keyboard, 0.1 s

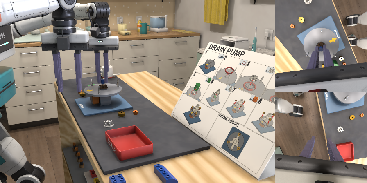R -208 258 808, 0 100 0, 100 0 4, 44. L -137 300 1035, 0 100 0, -100 0 -4, 14. Camera 416, 0 32 95, 100 0 0

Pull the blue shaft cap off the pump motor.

L> r3 x14
